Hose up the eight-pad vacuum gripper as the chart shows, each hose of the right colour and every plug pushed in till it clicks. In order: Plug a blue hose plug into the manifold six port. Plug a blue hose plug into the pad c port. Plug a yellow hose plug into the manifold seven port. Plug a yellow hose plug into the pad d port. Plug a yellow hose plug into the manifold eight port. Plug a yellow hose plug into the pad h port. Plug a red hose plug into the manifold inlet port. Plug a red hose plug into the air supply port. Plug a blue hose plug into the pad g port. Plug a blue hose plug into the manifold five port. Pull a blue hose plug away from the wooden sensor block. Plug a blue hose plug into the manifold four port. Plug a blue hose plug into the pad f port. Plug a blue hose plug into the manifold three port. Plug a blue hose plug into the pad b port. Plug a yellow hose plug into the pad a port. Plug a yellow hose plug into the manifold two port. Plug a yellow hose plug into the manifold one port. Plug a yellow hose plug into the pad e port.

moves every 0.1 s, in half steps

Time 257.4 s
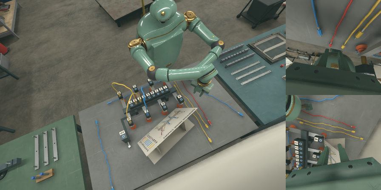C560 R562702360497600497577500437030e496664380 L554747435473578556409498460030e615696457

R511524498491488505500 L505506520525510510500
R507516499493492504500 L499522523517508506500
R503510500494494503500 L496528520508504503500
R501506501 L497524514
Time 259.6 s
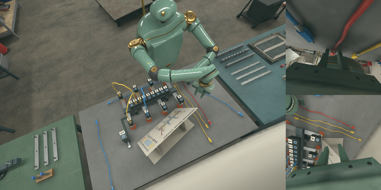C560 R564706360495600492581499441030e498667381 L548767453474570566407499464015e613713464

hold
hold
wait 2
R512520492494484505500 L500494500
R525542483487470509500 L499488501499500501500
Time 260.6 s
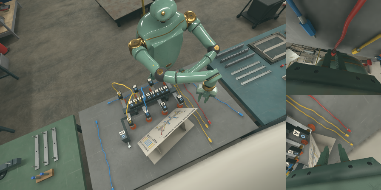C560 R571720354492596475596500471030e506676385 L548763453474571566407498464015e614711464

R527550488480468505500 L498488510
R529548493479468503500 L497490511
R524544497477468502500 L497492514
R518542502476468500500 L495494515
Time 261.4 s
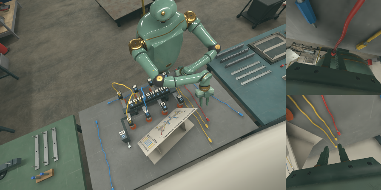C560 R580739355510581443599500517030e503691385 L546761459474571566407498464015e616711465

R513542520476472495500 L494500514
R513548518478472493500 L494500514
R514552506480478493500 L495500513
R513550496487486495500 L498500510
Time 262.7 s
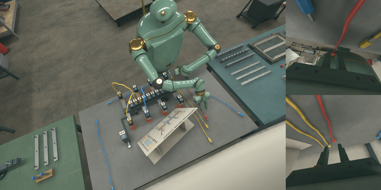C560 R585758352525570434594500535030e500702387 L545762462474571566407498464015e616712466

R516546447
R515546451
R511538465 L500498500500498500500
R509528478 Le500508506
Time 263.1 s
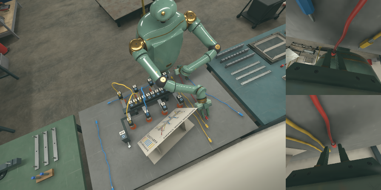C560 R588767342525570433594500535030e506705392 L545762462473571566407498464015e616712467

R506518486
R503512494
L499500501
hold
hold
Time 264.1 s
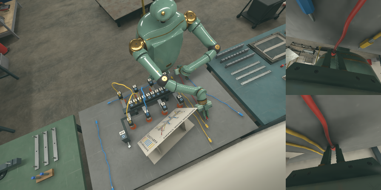C560 R589769341526569433594499535015e509706394 L545762462473571566407498464015e616713467

hold
R489466502507506502500 L503494494496504498500
R481430506513514505500 L505490487490508495500
R478420506518522505500 L504488483487508495500
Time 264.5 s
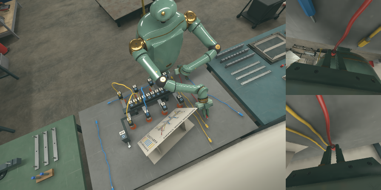C560 R586760342520574436596499529015e506702391 L545760460477574563406499467015e616712466

R478430506522526507500e512456492 L505488485489508497500
R478436509524528505500e516458494 L508488485489508497500
R478438512524528505500 L506488483487508495500
R478442512525528504500 L504488483487508495500
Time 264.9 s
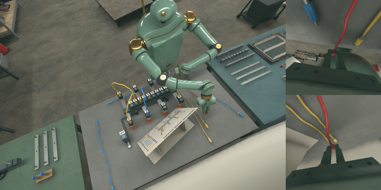C560 R582748344506585447600499509015e508694389 L547758457483580558404499473015e616708463

R478440512524528502500 L504488483489508497500
R478442512524528502500 L505488485487506498500
R478442512524528500500 L505486485487506498500
R480444513526528498500 L504486483487508498500
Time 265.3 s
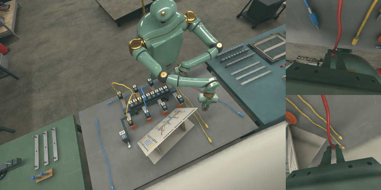C560 R577735347496593463599499488015e511687389 L548755453487585551402498478015e616705461

R480444513524528497500 L502486482489508497500
R480446513524528497500 L502486482489506497500
R480450513523528495500 L504486483487506498500
R480448510523528493500 L504484483485506498500
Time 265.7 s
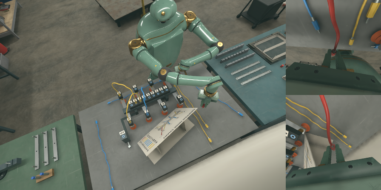C560 R573724350494598481595500468015e512680389 L549752449491590543401498483015e616701459

R478448509523528493500 L502482485487506498500
R480444510522528491500 L501482486487506498500
R482442513520528490500 L502482485487506498500
R482442516520528490500 L503480486487506498500e503490497
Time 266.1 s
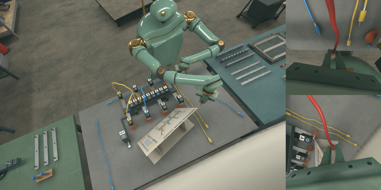C560 R570712352499600498585499448015e509674387 L549748446494594535401498488015e616697458

R480444513520528490500 L506478486487504498500
R481448512520528487500 L506478486486504497500
R481448512519528485500 L502478485485504498500
R480446513519528485500 L501478483486504499500
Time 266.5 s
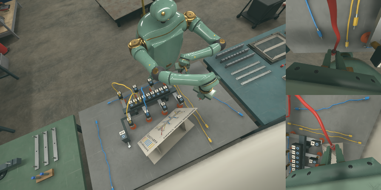C560 R566700355510599511573500431015e502669383 L550744442496597524400499491015e617694457

R481444515516528485500 L501476483486504499500
R482446513515528484500 L501474486486504499500
R480448513514528482500 L502474487486502499500
R477450513514528482500 L502476487487502498500
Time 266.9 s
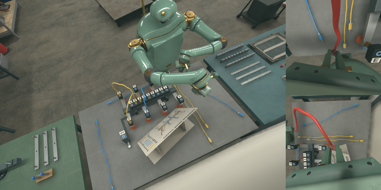C560 R562689357525595517556500417015e491667378 L551738439497599514400498493015e618690457

R475450514514530482500 L502474487487502498500e503488500
R472452514512530481500 L502472487486502499500
R471454513509528481500 L502472487486502499500
R470454511509528481500 L503472486486502499500
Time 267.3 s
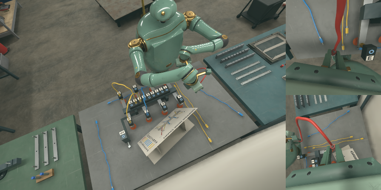C560 R557679360540590517539500408015e477667374 L551733436498600505400498495015e618687457

R471452510509530481500 L503470486486502499500
R470454509507530480500 L505472487486502499500
R470456509505530482500 L505474487486502499500
R470454509504530480500 L502474487486502499500
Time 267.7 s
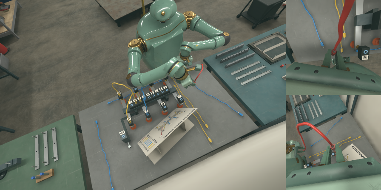C560 R550668361558581509514501401015e464667373 L552727433498600493400498497015e620682458

R471456507502528482500 L500474489486502499500
R483472505500516489500 L500484492
L500494497
L500498500500500500500
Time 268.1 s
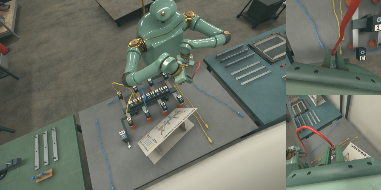C560 R547663362564577503504500400015e457667373 L553724431499599488400498498015e620680458

hold
R499498501
hold
R499498501
R499498501 L499500501
hold
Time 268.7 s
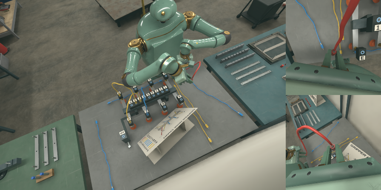C560 R547663362564577503504500400015e457667373 L552724431499599488400498498015e620680458

hold
hold
B500499501
B499497502
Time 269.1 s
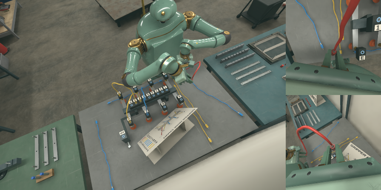C560 R547663362564577503504500400015e457667373 L552724431499599488400498498015e620680458

B497493503
R499498501501500499500 B496489504
B494485505
L499500501 B493481507
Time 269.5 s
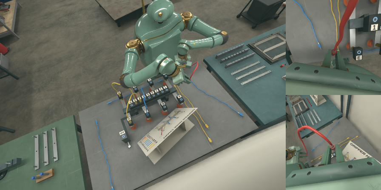C560 R544663361564577504505501400015e453667372 L547724431499599488400498496015e616680458

B492477509
B491474510
B490471511
B488468512
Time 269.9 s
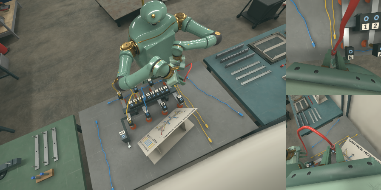C560 R536663359564577506509501400015e446667367 L537724430499599488400498493015e605680459

B487464513
B487461515
B486459516
B485458516
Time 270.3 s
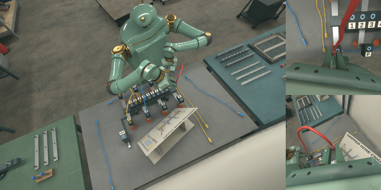C560 R526663357563577509512501401015e434667361 L524724427500599488401498489015e590680459

B484455517
R497498503 B484454517
B483453518
B483452518
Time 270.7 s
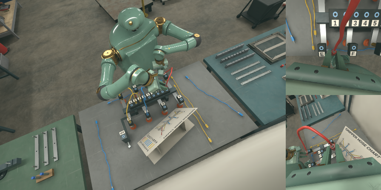C560 R512663354563577512518501402015e421667353 L507724424500599488401498484015e571680459

B483451518
B483450519
B483451519
B483451518
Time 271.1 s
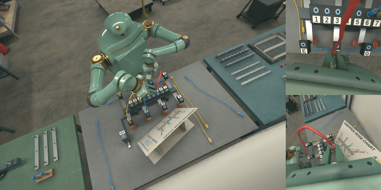C560 R498663349562577516523501403015e407667343 L489724418501599488402498478015e551680457

B483452518
B483453518
B484454517
B484455517
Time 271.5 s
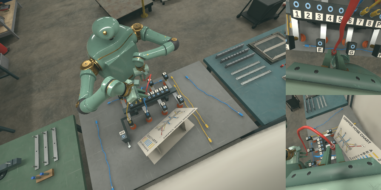C560 R483663343561577519529501404015e394667333 L470724412502599488404498473015e532680455

B485457516
B486460515
B487462514
B488465513
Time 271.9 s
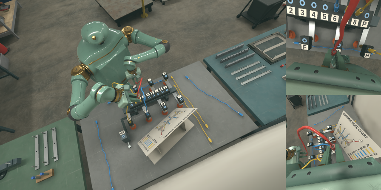C560 R472663338560577522533501406015e383667323 L456724406502599488405498468015e515680451

B489469512
B489471511
B490474510
B492478508
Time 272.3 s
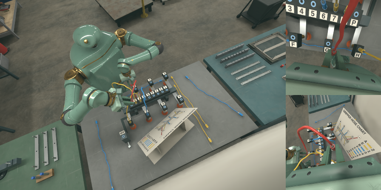C560 R465663335559577524536501407015e376667316 L447724402503599488406498465015e503680449

B494482507
B495485506
B496489504
B497493502
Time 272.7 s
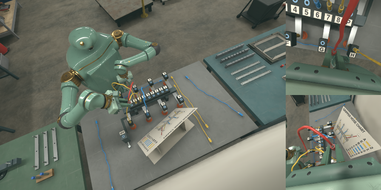C560 R461663332559577525538501407015e372667312 L442724400503599488407498464015e497680447

hold
hold
hold
R474524478500488497500 L503512494489508497500
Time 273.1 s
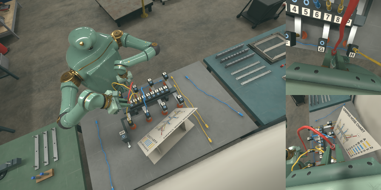C560 R461663332559577526539501408015e372667312 L442724399503599487407498464015e496680447

R447550451502478496500 L503524486476516492500
R437564441502476496500 L502526482472518490500
R443570447502478496500 L502522482471518492500
R455578457503484497500 L505520482469518493500
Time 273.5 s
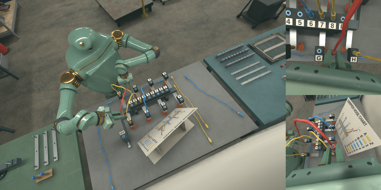C560 R448678320557574536554500416015e359678310 L443730395506594466402498478015e497692451

R464586460503488497500 L505516476469518493500e490580536
R469594463503490497500 L506506465469514493500
R470598465503494497500 L508492452468512494500
R473600468502496496500 L510474431469508496500
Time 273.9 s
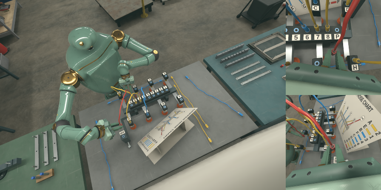C560 R441699312556572541559501419015e349689310 L445730386505584446401499489015e494707458

R477598469502498496500 L510460413469502496500
R479602471503498497500 L508454406472498496500
R479602474503498497500 L508460408473498497500
R481584485 L507488434480498499500
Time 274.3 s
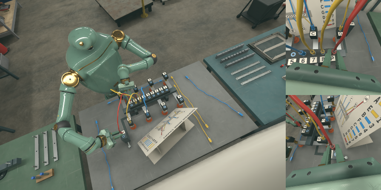C560 R437721306557569544561501420015e343699313 L447722367508572431401499488015e490709451

R487562495 L504520466489498500500
R493542501 L503530489
R497530503 L500528497
R500520500 L500520500
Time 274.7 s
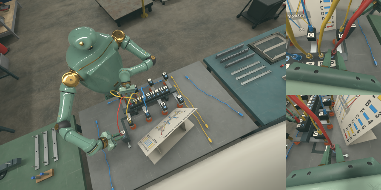C560 R436729306557569544560501420015e340703315 L447728364508569429401499488015e488715452

R500512500500498500500 L500510503
L500504503
hold
hold
hold
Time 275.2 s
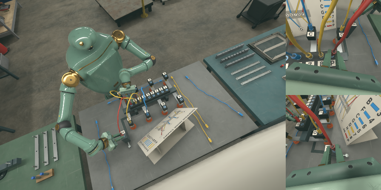C560 R436730306557569544561501421015e341704315 L447729365508570429401499488015e487715453

R499502501 L500502503
R497506503 L500506506
R499508501 L498508504
R499508499 L500510503
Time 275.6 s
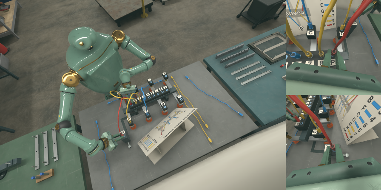C560 R435732306557569544561501421015e341704316 L447731365508570429401499488015e487716454

R499508499 L501510501
R499508501 L500510500
R500506503 L500510503
hold
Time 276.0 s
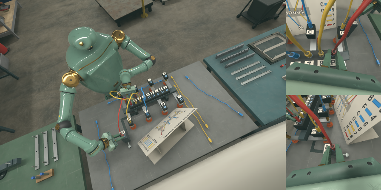C560 R435733306557569544561501421015e340705316 L447732365508569428401499487015e487717455

L500504503
hold
R500504500 L500504503
R500510500 L500510503
R500518500 L501516504
R500522500 L501520504
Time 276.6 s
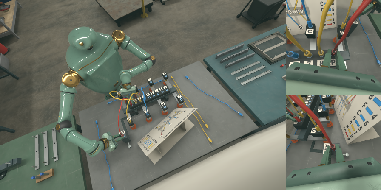C560 R435734306557569545561501421015e341706316 L447733365508569428401499488015e487718456

R500526500 L501524504
R500524500 L501522504
hold
R500508500 L501506504
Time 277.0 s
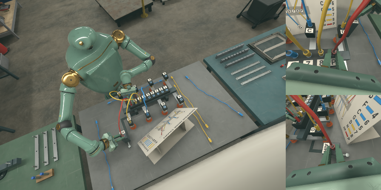C560 R435736306558568545561500421015e341707317 L447735365508568427401499488015e486719457

R500500500 L501500504506500500500
R500498500 L501498504
hold
hold
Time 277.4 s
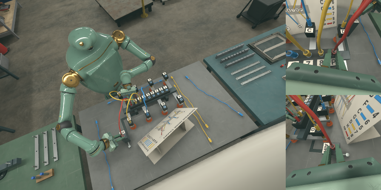C560 R435736306557569545561501421015e341706316 L447735365508569428401499488015e487719456

R500498500499502499515 L501498504501500499515
hold
R500498500500500500500
hold
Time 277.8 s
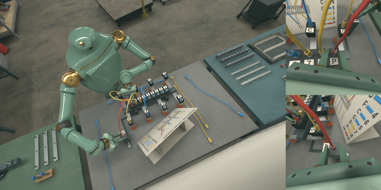C560 R435736306557569544561500421030e340706316 L448735366508569428401499488030e487718456

R486484491499502501500 L499486514
R460454474497504503500 L498462540
R447446472493510507500 L505452555506506500500
R452464487490522512500 L516460556514514501500
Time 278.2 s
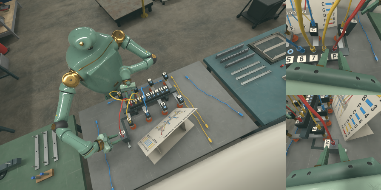C560 R430730302557571541559500419030e335700315 L448729371508570429401499488030e490715459

R466488499489528518500 L531474545521518500500
R474498505491530519500 L540484534524520500500
R480504508492528521500 L541492527523522501500
R481506509492528521500 L541496524523522501500
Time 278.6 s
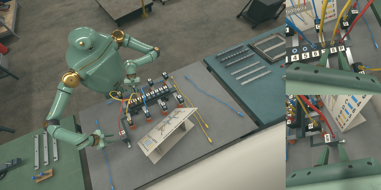C560 R423728301553582522538500408030e326694316 L456724380498581441400500504030e497705466

R483506511492530521500 L542498522524520500500
R483506511495530521500 L543498517524520497500
R483506511495530521500 L545498513521522497500
R481506512496530522500 L549496512521522497500
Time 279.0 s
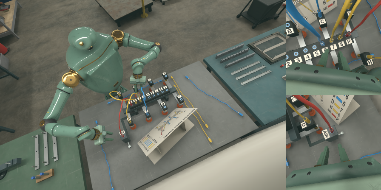C560 R419729303544589508519500402030e324690316 L464724384491589455402500518030e501698469

R482506513498530521500 L555496512522522494500e506478497
R481506515499532520500 L559500508522522494500
R481506515502532520500 L565502503520522492500
R481506515503530521500 L571502500520522492500
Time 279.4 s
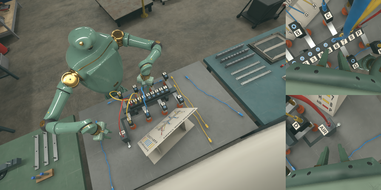C560 R415731305530595498495499400030e326690315 L476724385488595471406499534030e502693467

R484504515503530521500 L575502499519522491500
R485504516505532520500 L579502498517522489500
R482502516505532520500 L581502496517522489500
R482502516506532519500 L581502494516522488500
